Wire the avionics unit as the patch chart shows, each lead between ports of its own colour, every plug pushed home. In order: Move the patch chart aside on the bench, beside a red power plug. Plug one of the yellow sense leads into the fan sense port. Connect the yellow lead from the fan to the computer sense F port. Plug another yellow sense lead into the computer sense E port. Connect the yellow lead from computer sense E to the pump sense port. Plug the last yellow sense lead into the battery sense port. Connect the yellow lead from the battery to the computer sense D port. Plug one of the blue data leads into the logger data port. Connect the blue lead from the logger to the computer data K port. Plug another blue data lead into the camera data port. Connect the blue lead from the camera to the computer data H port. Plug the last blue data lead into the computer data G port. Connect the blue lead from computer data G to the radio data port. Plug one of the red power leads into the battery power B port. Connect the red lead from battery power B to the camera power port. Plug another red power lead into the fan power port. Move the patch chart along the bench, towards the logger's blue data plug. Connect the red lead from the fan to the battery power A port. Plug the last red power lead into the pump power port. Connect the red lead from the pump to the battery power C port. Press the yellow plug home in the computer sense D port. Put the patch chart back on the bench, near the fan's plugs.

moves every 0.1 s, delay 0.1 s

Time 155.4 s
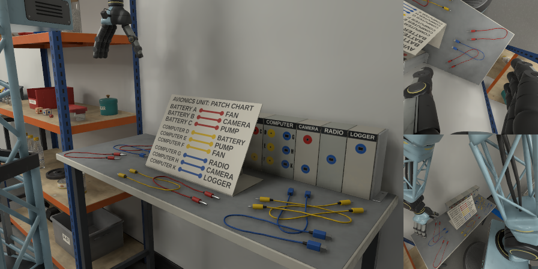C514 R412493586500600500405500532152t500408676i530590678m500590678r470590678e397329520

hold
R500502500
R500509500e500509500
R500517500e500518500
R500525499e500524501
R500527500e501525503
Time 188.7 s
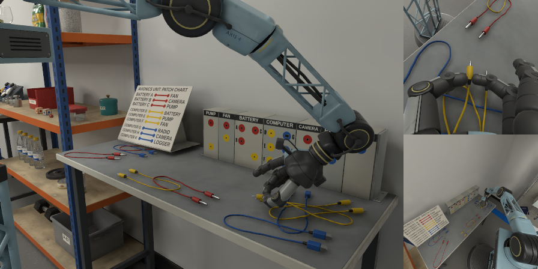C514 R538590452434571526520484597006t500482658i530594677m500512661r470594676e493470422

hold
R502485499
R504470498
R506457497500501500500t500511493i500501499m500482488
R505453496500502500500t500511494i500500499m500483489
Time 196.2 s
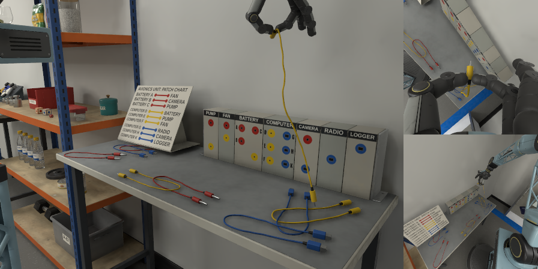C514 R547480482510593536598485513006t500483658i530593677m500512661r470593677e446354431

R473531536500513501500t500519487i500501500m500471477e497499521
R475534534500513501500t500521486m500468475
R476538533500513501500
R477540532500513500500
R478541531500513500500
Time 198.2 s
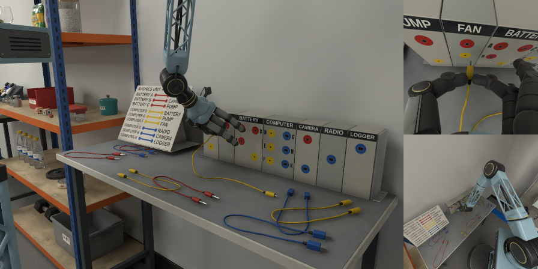C514 R510569541555573541569490428006t500483659i530594676m500512661r470594677e480408471

R504514507
R502505502t500519486m500470476
Rt500516489i500496502m500474481r500497501
Rt500513491i500493503m500479485r500495502
Rt500509494i500495502m500484490
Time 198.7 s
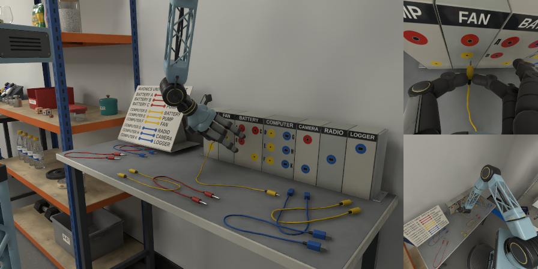C514 R511574543557572541566489426006t500483659i530592677m500512661r470593677e481416475

R500500501i500500499r500499500
R500501505i500503499r500502499
R501501509i500504498
R502501509
R503500506i500502499r500502499
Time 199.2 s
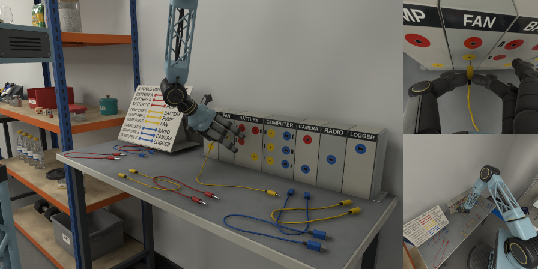C514 R512574546557572541566489426006t500483658i530592677m500512661r470592677e481416476

R503500504
R503500503
R502500503
R502499502
R502499502
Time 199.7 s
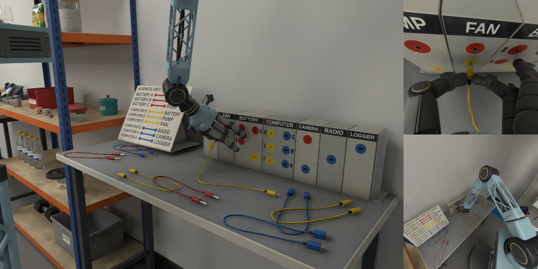C514 R513574548557572541566489426006t500483658i530593676m500512661r470594677e480417478

Rt500511493i500501500m500482488r500501500
R501500501t500513492m500479486
Rt500515490m500476483
R501500501501500499500t500518488m500472479
R501500500504499495500t500519487m500469476
R502500500508497491500t500520486m500468475
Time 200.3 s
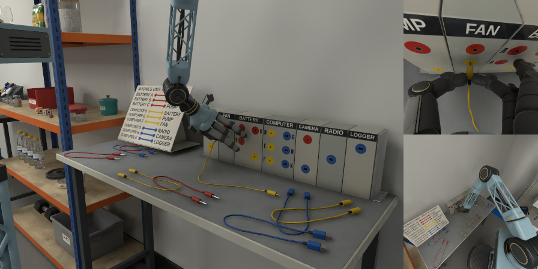C514 R513574548557571541566489426006t500483658i530595676m500512661r470595677e480417478

R502500500511496489500
R502499500512496489500
R502500500512496488500
R502500500512496488500
R502500500512496488500
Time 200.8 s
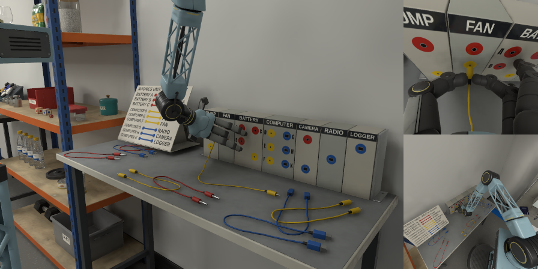C514 R514574548565553555569489428006t500483658i530594676m500512661r470595677e486430470

R502500501512496488500
R502501502512496489500
R503501503512496489500
R504500504
R505500506504499497500
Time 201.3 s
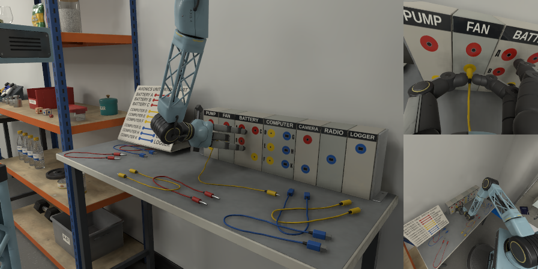C514 R515573548569528567572489431006t500483658i530594676m500512661r470595677e490446466

R506499508
R508500509
R509500510
R508499509
R508499509
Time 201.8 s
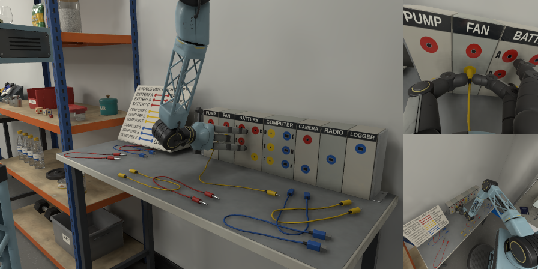C514 R516574549569524569572490431006t500483658i530595676m500512661r470595677e490449466

hold
hold
R504499505
R501498502t500516491m500474483
R500499501t500506497m500490495
Rt500500499m500499500
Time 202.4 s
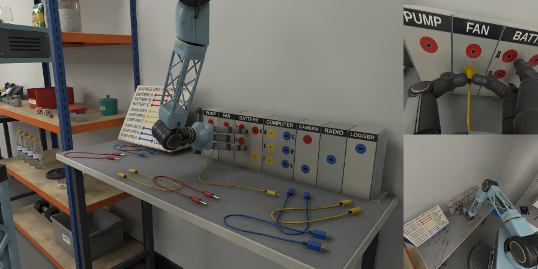C514 R516574549569524569572490431006t500483658i530595676m500512661r470595677e490449466

Rt500499500m500501500
hold
Rt500498500m500502500
Rt500496500m500503500
Rt500493500i500508496m500509499r500510495
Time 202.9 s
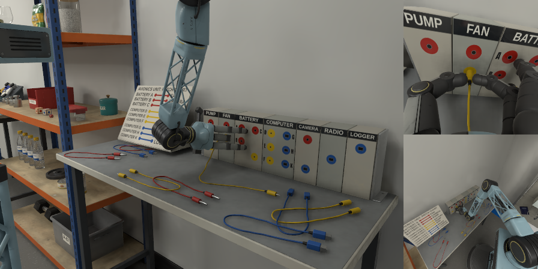C514 R516573549569523569572490431008t500482658i530595676m500513661r470595677e490449466

Rt500495500i500515492r500517491
Rt500498500i500520488m500505500r500521487
Ri500520487r500518487
Ri500514489
R499499499499500501500i500509493r500508493
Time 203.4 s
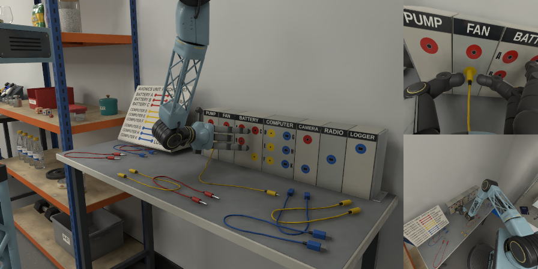C514 R516574550569523569572490431022t500476657i530615664m500521660r470616664e490449466

R496494495495501504500
R491487490490501509500i500502498
R488483488487501511500
R488483487487502512500i500501499r500501499
R488484487487502512500i500505496
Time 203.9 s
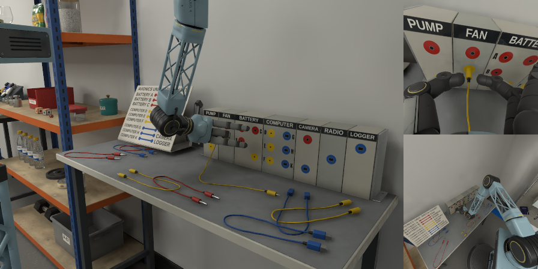C514 R513570546567538564572489432022t500476658i530622660m500521660r470624657e489436465

R489484487488502512500i500505496
R492489492492501508500i500502498
hold
R499500500498500501500
Ri500502498
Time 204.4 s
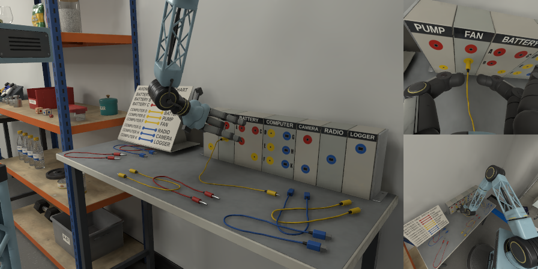C514 R508564541561556556572490431022t500476658i530623658m500521660r470625657e485417466

hold
R500500500
hold
hold
R500500500
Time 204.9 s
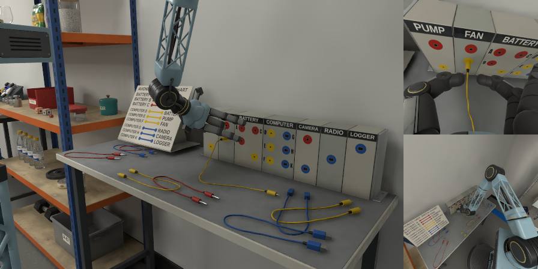C514 R508564541561557555572489431022t500476658i530623659m500521660r470625657e484416466

hold
hold
R501493492500507500500t500499500m500501499
R501488483499514500500
R500492474499518500500m500501500
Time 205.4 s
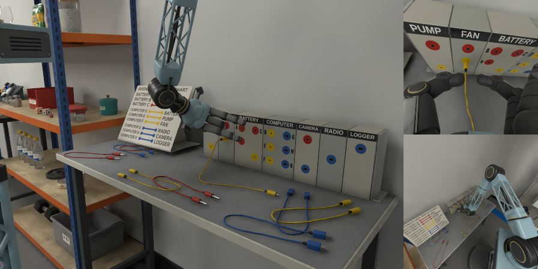C514 R509563539564557551568489427022t500476658i530623659m500522660r470625657e484415467

R501501468498519500500
R503507465498520500500
R502508467498519500500
R500505478499512500500
hold
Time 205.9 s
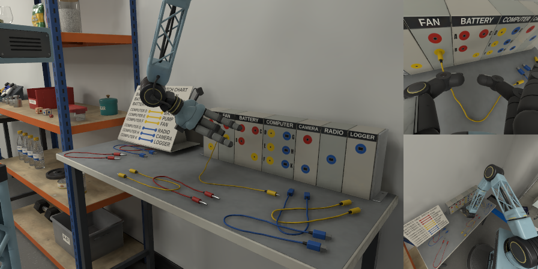C514 R509564523576559527542488410023t500476658i530623659m500522660r470625657e483415469

hold
hold
hold
hold
hold
hold
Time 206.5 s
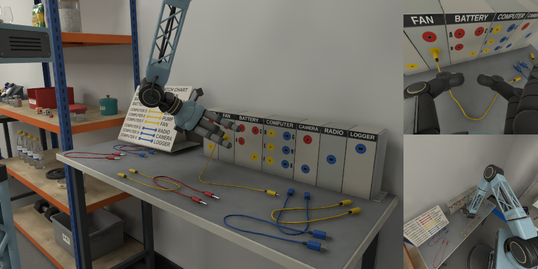C514 R510564522577559526540488409023t500476658i530623659m500522660r470625657e483416469

hold
R504495494500507500500
R509491488499514501500
R514496482499518501500e500498498
R517505479499518501500
R519511476499519501500
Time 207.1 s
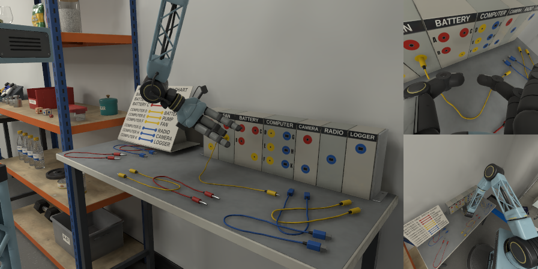C514 R514562516580560511522487403023t500476658i530623659m500522660r470625657e483414469

R519511477498519501500
R517512477498518501500
R518513477499518501500
R519513476499519501500
R519513477499519501500
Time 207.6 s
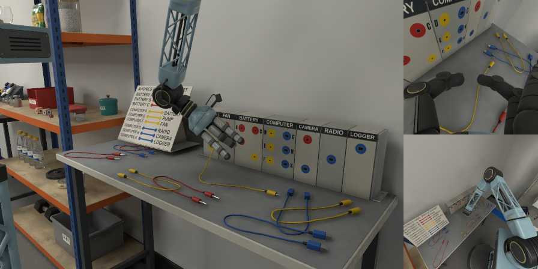C514 R523569503577561484491486401023t500476658i530623659m500522660r470625657e485421468

R518513478499518501500e506518494
R519513478499518501500e507518490
R518514477499518501500
R519514477500518501500
R518515478500518501500
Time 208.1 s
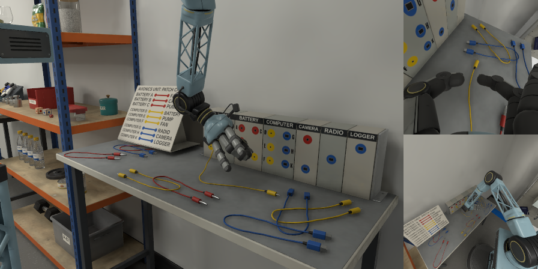C514 R533576491567562459460484410023t500476658i530623659m500522660r470625657e488430464

R517516479500518502500
R513519484500516502500
R509519490500514501500
R504513496500508500500
R501505500500503500500
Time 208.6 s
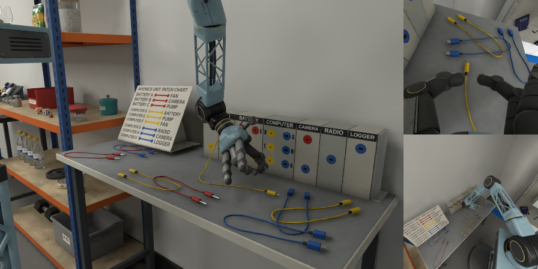C514 R539585482551563442436483425023t500476658i530623659m500522660r470625657e490442462

hold
hold
R510505491
R519512483500499500500
R519520483
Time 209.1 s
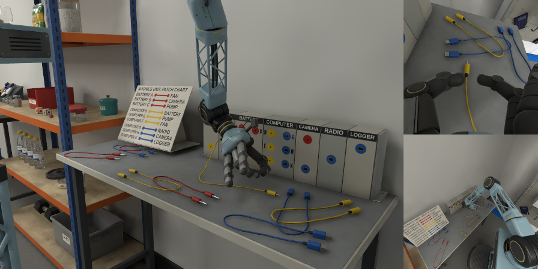C514 R542587480550563441435483426023t500476658i530623659m500522660r470625657e491444462

R512524490
R505522497e501521498
R501517499
R500509499
hold
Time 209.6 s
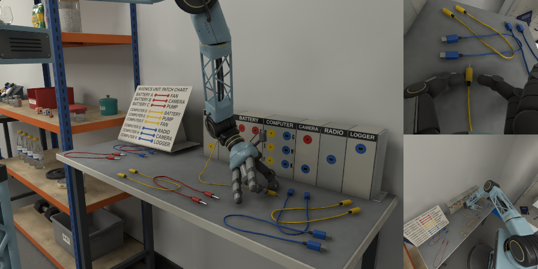C514 R547597476551563442436483425023t500476657i530623659m500522660r470625657e492453460

hold
Rt500499501
hold
R499501501
R499501502t500501501i500502498m500498500
Rt500505500m500495500
